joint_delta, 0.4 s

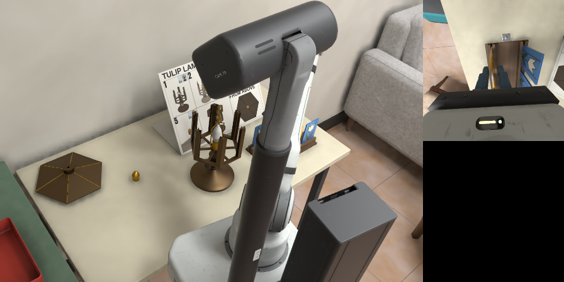R joints 43 32 117 0 31 37, 403 -319 847, 0 0 -100, 98 18 0, 20. Torso joints 479. Base. Camera -429 477 1826, 63 -40 -67, -47 -88 8

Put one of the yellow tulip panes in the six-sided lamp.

R500502501500496500494 B500500500
